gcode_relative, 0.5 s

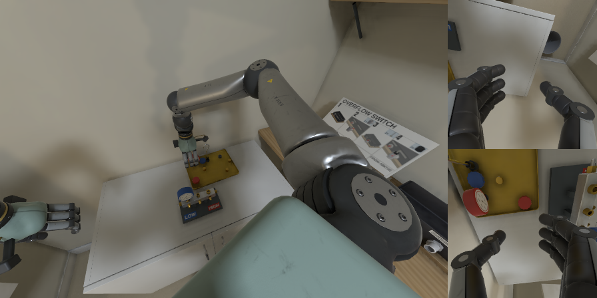R 591 -230 191, -3 6 -100, -94 33 4, 50, tips 0 -35 145, 23 33 146, 0 33 147, -23 33 147. L 501 212 318, 19 -4 -98, 19 98 0, 52, tips 0 36 145, 23 -34 147, 0 -34 147, -23 -34 147. Base. Head -40 46. Camera 118 -51 758, 53 -45 -72, -64 -77 0

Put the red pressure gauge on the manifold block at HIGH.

T1 G91 G1 X83.5 Y-51.3 Z-51.4 A-2.5 B-0.9 C3.0 S50.1
T2 G91 G1 X0.0 Y0.0 Z0.0 A0.0 B0.0 C0.0 S52.2
